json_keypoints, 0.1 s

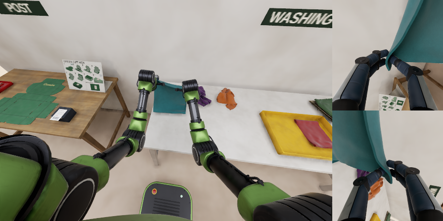R 785 -59 299, 92 -6 -38, 38 -3 92, 0, tips 0 -8 146, 12 6 148, -12 8 148. L 797 182 328, 92 -4 -39, -39 1 -92, 0, tips 0 10 146, 12 -6 148, -12 -8 148. Base. Head 8 52. Camera 110 11 861, 61 9 -79, 14 -99 0
{"right": {"points": [674.7, -52.5, 344.6, 781.6, -58.8, 289.5, 789.2, -59.4, 307.9], "thumb": [0.0, -8.1, 146.3], "index": [11.5, 5.7, 148.1], "middle": [-11.5, 7.7, 147.5]}, "left": {"points": [687.0, 185.8, 374.5, 793.6, 181.7, 318.6, 801.4, 181.4, 337.0], "thumb": [0.0, 9.9, 146.4], "index": [11.5, -6.1, 147.9], "middle": [-11.5, -8.4, 148.0]}, "base": [0.0, 0.0, 0.000], "head": [0.140, 0.907]}

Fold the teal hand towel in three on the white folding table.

{"right": {"points": [674.9, -53.1, 346.4, 781.9, -59.6, 291.6, 789.5, -60.1, 310.1], "thumb": [0.0, 8.5, 138.3], "index": [11.5, -8.6, 141.6], "middle": [-11.5, -4.7, 141.3]}, "left": {"points": [689.3, 185.3, 377.5, 795.9, 181.3, 321.6, 803.7, 181.0, 340.0], "thumb": [0.0, -6.9, 138.3], "index": [11.5, 8.0, 141.2], "middle": [-11.5, 6.6, 141.5]}, "base": [-0.2, 0.0, 0.000]}
